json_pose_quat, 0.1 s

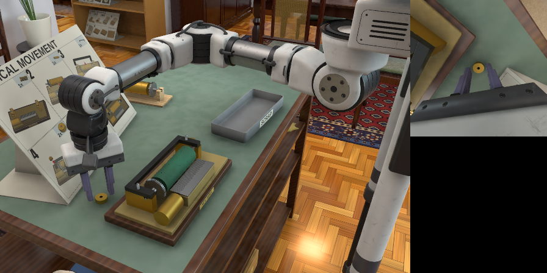R 652 306 869, 0 0 -100, 59 81 0, 34. Base. Camera 172 767 1391, 38 -76 -52, -89 -45 0
{"arm": {"position": [0.652, 0.306, 0.869], "rotation": [0.001, -0.309, -0.951, -0.001], "gripper": 0.034}, "base": [0.000, 0.000, 0.000]}

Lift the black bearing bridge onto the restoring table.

{"arm": {"position": [0.648, 0.303, 0.911], "rotation": [0.001, -0.326, -0.945, -0.001]}}
